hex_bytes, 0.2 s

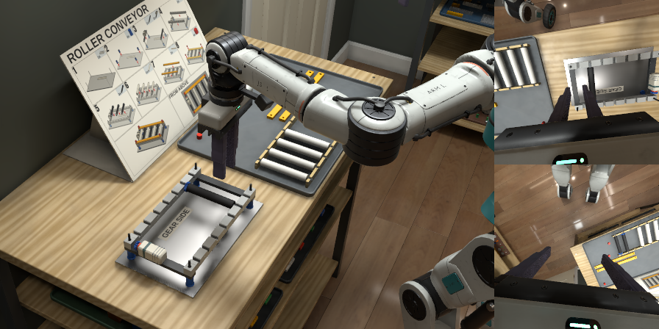R 446 629 1385, 0 100 0, -86 0 -51, 128. L -10 815 960, 0 100 0, -46 0 -89, 30. Base. Camera 1732, 3 64 76, 100 -4 0

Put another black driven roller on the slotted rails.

80080080080080080000088553C7FE800800800C49800800800
